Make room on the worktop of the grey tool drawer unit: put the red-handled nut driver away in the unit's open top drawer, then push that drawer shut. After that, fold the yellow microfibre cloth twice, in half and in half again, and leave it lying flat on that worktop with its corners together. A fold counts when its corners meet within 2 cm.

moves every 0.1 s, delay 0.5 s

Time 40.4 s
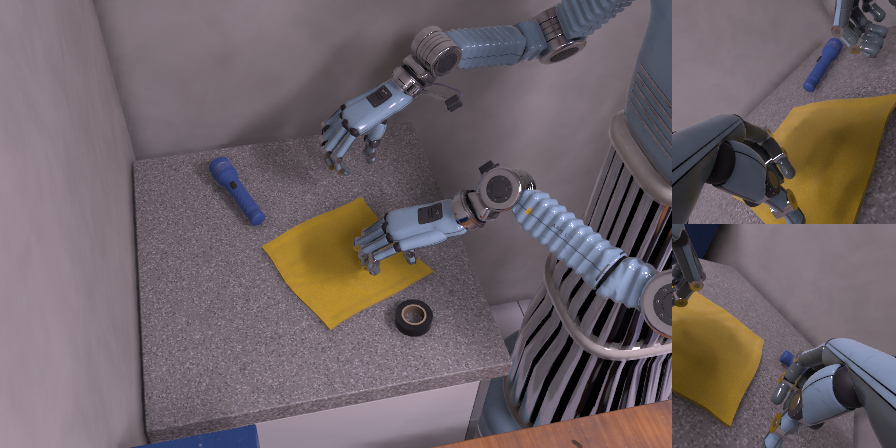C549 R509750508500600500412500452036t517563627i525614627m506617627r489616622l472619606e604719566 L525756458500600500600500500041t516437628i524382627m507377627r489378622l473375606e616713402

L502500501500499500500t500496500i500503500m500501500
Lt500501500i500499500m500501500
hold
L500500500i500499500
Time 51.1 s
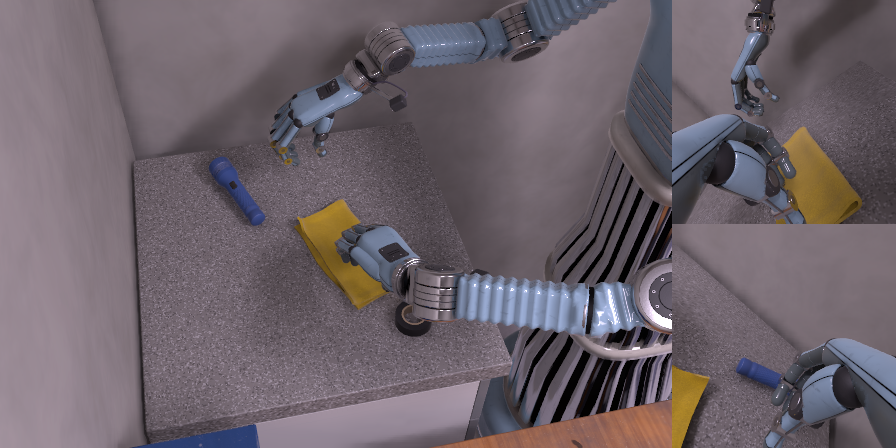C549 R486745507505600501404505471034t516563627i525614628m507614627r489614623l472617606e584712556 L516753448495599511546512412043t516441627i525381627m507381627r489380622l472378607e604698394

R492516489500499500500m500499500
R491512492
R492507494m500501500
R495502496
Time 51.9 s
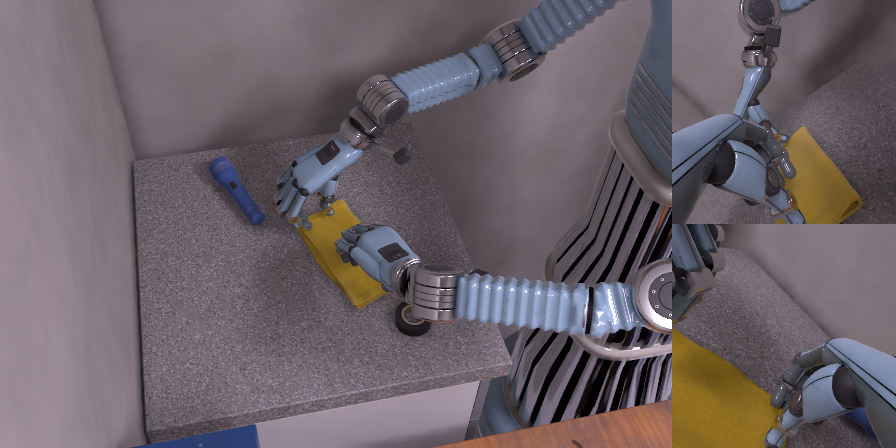C549 R489760484513599506411514457029t516566626i525612628m506612627r489613623l472616606e578712542 L516753448495599511546512412043t516441627i525381627m507381627r489380622l472378607e604698394

R499479502
R500486501
R500493501
hold
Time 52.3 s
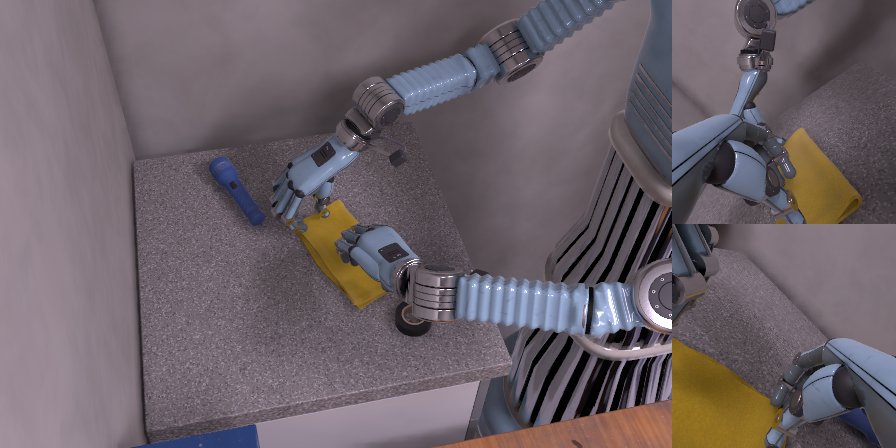C549 R488759483512599506411514457030t516566626i525612628m507613627r489613623l472616606e577711541 L516753448495599511546512412043t516441627i525381627m507381627r489380622l472378607e604698394

hold
hold
R500498505500501500500t500499500i500502500m500501500r500501500l500501500 L501503500
R499496512500503501500t500497500i500503500m500502500r500502500l500502500 L501507500500498500500
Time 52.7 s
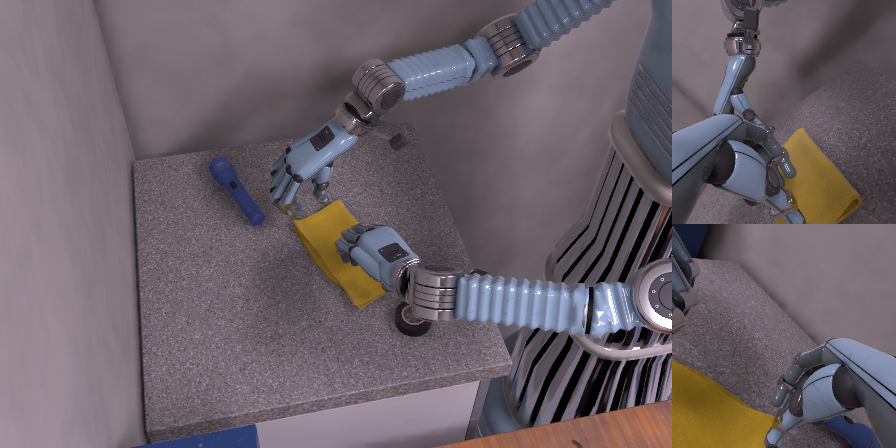C549 R487751484512599505410513458030t516566626i525612628m507613627r489613623l472616606e576710542 L516753448495599511546512412043t516441627i525381627m507381627r489380622l472378607e604698394

R499494522499504502500 L500512501500497500500
R499492530498505503500t500497501i500502500m500502500r500503500l501503500 L501516502499496500500
R499491536499506504500m500502500 L500517502499495500500
R499490538499507504500t500497500i500502500m500503500r500503500l500502500 L500517502500496500500
R499490539499507504500t500498500m500502500 L501514500500497500500
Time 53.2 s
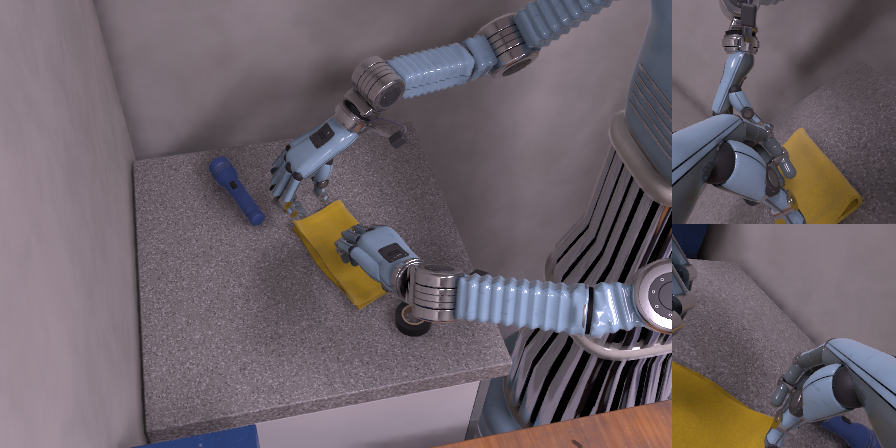C549 R487750485512599506410513458030t516566626i525612628m507613627r489613623l472616606e576709543 L516753447495599511546512412043t516441627i525381627m507381627r489380622l472378607e604698394

R499491539499507504500t500498500i500502500l500501500 L501508500500497500500t500499500r500504500l500504500
R499492536499506503500 L500503501t500498500i500502500m500501500r500506500l500506500
R499493532499506503500 L500502501499500500500t500495499i500505500m500505500r500504500l500504500
R499495524499504502500 L500501500498500499500i500505500r500505500l500505500
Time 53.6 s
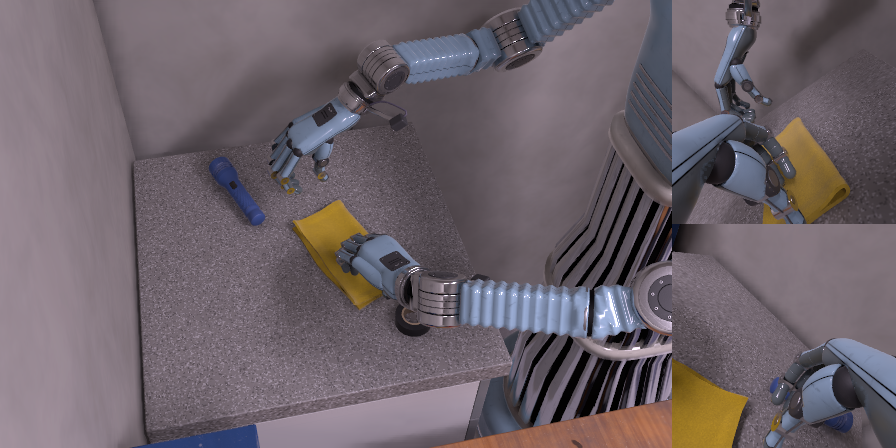C549 R486747497508600503407508465035t516563627i525615628m507615627r489616623l473619607e580711551 L516760448495599510551512415043t516441627i525381627m507381627r489380622l472378607e605701396

R500497515499503501500 L500501500498500499500t500492500i500510500m500510500r500505500l500505500
R500497507 L500501500498500499500i500505500m500505500r500505500
L500502500498500499500t500491500i500510500m500510500r500505500l500505500
L501502499498500499500t500496500i500502500m500501500r500506500l500506500
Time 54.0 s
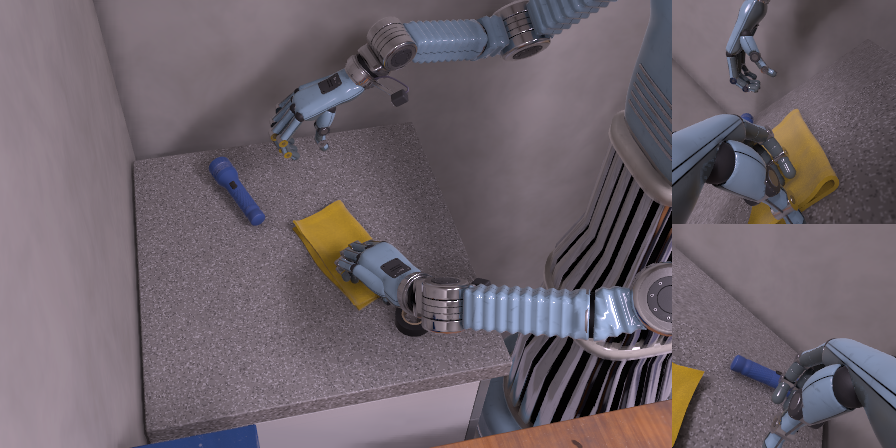C549 R486743514502600501403502475039t516561627i525617628m507617627r489618623l473620607e585712560 L516764448494599510555512417042t516440627i525382627m507381627r489384622l472381607e606703397

L501502499498500499500t500498499i499503500m500502500r500506500l500506500
L501503499498500499500t500496500i499503500m499501500r500505500l500505500
L500502500498500498500
L500498500
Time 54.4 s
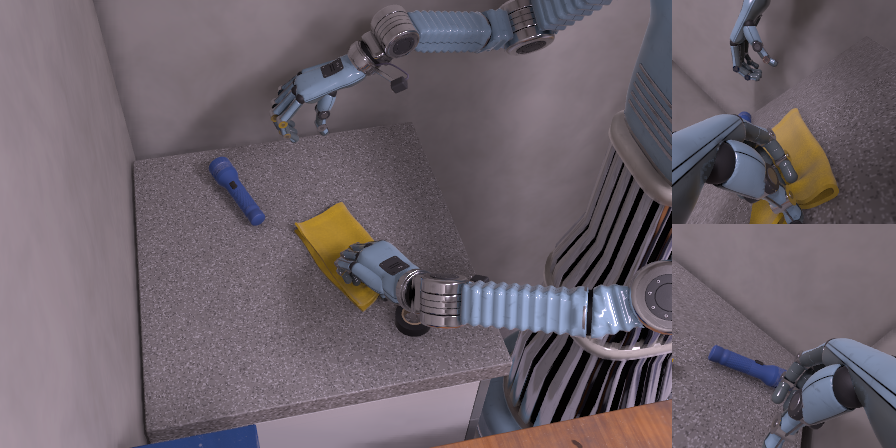C549 R485741521500600499402500479040t516561627i525617628m507617627r489618623l473620607e588712563 L516764449495600508555509417026t516432627i525390627m507389627r489389622l472387607e605702397

L499493501m500501500r500501500
L497484504t500495497i500507499m500506500r500506500l500505500
R500500500 L494476509
L491474514498500499500e487484497
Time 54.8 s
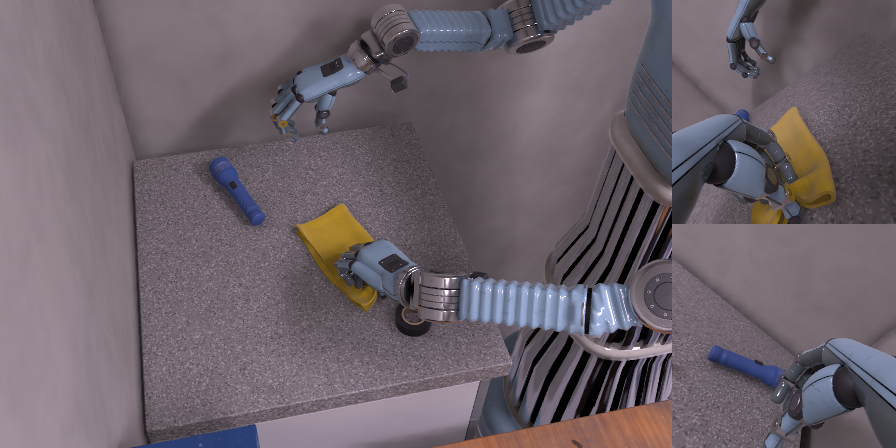C549 R485741521500600499402500479040t516561627i525617628m507617627r489618623l473620607e588712563 L516764449496600506555507417018t516428627i525393627m507392627r489396622l472394607e605701397

L489475517497500498500i500503500e481481501
L486479521496500497500l500501500
L484485525495500496500
L483493526494500496500
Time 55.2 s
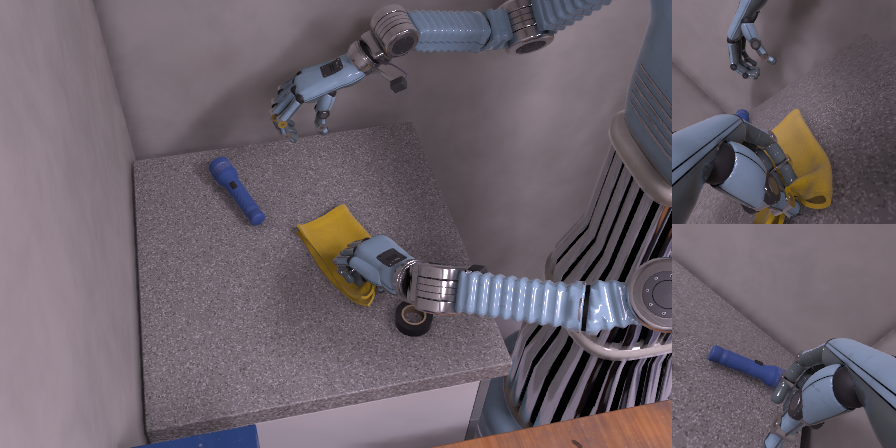C549 R485741521500600499402500479040t516561627i525617628m507617627r489618623l473620607e588712563 L515760450498600504555505417011t516423627i524397627m506395627r489399622l472396607e604699395

L483500526494501497500
L484509526494501497500
L485515525495500497500
L486518522495500497500
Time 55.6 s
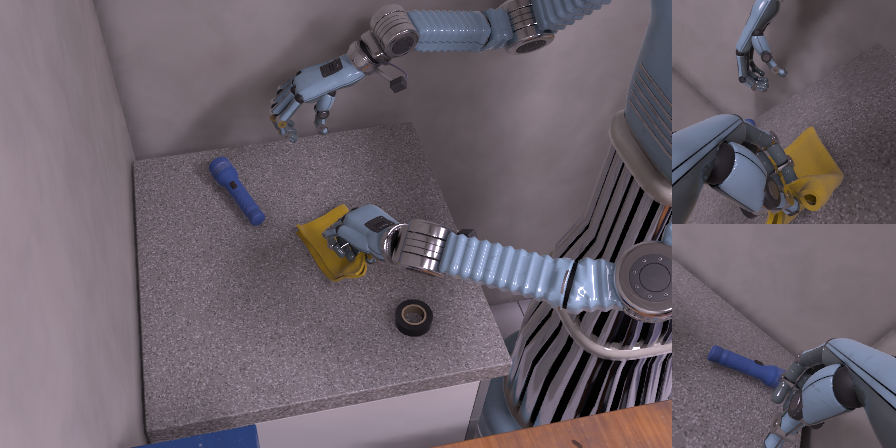C549 R485741521500600499402500479040t516561627i525617628m507617627r489618623l473620607e588712563 L511750457501600500555500416006t516422625i525400627m506398627r489403622l472400607e596692396

L487517519494500498500
L491514514495500499500
L495510509497500499500
L498505503
